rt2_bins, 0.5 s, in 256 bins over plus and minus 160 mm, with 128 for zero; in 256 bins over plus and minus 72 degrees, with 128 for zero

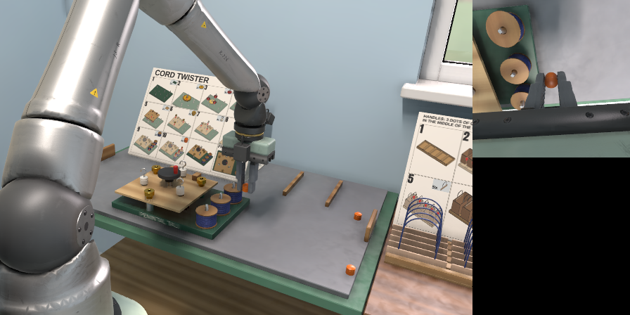R 552 -37 115, 0 0 -100, 0 -100 0, 17. Base. Camera -250 -387 539, 84 40 -38, 44 -89 5

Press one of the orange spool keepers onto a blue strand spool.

0 126 175 118 128 128 128 255 128 128 128
